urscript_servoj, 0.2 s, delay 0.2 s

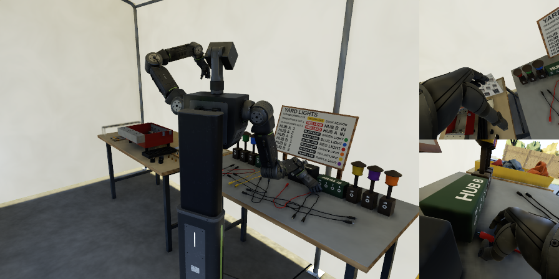R joints 11 8 6 72 -40 -80 132, 466 -435 829, 41 -27 -87, -55 -83 0, 16, tips 14 20 91, 14 59 91, 5 37 63, -8 34 56, -18 33 50. L joints -8 131 34 97 117 -70 29, 480 306 1446, 0 0 -100, -100 0 0, 81, tips 13 10 103, 18 -89 104, 3 -90 105, -11 -90 102, -24 -88 86. Torso joints 870. Base. Camera -1125 -606 1570, 84 46 -28, 48 -88 0
servoj([0.1842, 0.1371, 0.1109, 1.2641, -0.6927, -1.3950, 2.3090]) # right
rq_move(206) # right
set_thumb([0.014, 0.020, 0.091]) # right
set_index([0.014, 0.059, 0.091]) # right
set_middle([0.005, 0.037, 0.063]) # right
set_ring([-0.008, 0.034, 0.056]) # right
set_little([-0.018, 0.033, 0.050]) # right
servoj([-0.1424, 2.2855, 0.6013, 1.6929, 2.0381, -1.2254, 0.5115]) # left
rq_move(0) # left
set_thumb([0.013, 0.010, 0.103]) # left
set_index([0.018, -0.089, 0.104]) # left
set_middle([0.003, -0.090, 0.105]) # left
set_ring([-0.011, -0.090, 0.102]) # left
set_little([-0.024, -0.088, 0.086]) # left
set_torso([0.870])
set_base([0.000, 0.000, 0.0000])

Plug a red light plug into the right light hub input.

servoj([0.1870, 0.1364, 0.1099, 1.2459, -0.6953, -1.3834, 2.3197]) # right
rq_move(205) # right
set_index([0.014, 0.060, 0.092]) # right
